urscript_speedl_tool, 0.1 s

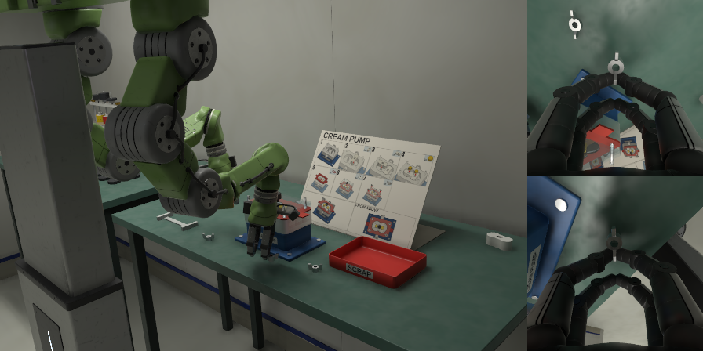R -52 571 1222, -17 98 4, -22 0 -98, 0, tips 18 -7 146, 18 7 146, -18 6 146, -18 -5 146. L -139 513 1478, 17 98 -3, 16 0 99, 0, tips 19 7 146, 18 -8 146, -18 -6 146, -18 5 146. Base. Camera 1465, -2 29 96, 100 7 0

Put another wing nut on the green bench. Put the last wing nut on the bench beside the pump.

speedl(in_tool([0.010, 0.004, 0.058, 0.00, 0.00, 0.00]), a=5) # right
rq_move(255) # right
set_thumb([0.000, -0.015, 0.012]) # right
set_index([0.000, 0.022, 0.016]) # right
set_middle([0.000, 0.018, 0.018]) # right
set_ring([0.000, -0.021, 0.015]) # right
speedl(in_tool([0.144, -0.008, 0.138, 0.04, -0.02, 0.12]), a=5) # left
rq_move(255) # left
set_thumb([0.000, 0.000, 0.000]) # left
set_index([0.000, 0.000, 0.000]) # left
set_middle([0.000, 0.000, 0.000]) # left
set_ring([0.000, 0.000, 0.000]) # left
set_base([0.000, 0.000, 0.00])
